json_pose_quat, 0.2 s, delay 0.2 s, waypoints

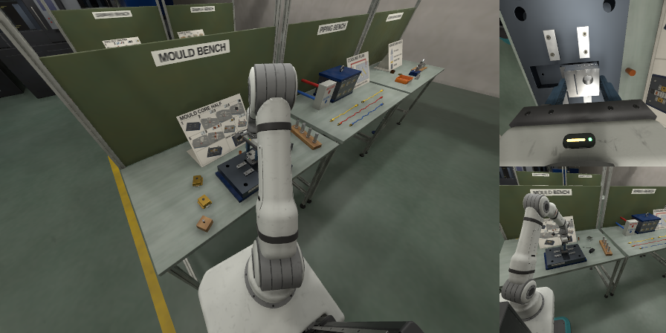R 558 -212 113, -1 6 -100, 98 18 0, 62. Base. Head -29 47. Camera -5 111 714, 60 -33 -73, -48 -88 0
{"arm": {"position": [0.558, -0.212, 0.113], "rotation": [0.026, -0.641, -0.767, -0.020], "gripper": 0.062}, "base": [0.000, 0.000, 0.000], "head": [-0.501, 0.818]}

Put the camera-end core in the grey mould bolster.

{"arm": {"position": [0.559, -0.211, 0.109], "gripper": 0.052}, "head": [-0.500, 0.820]}
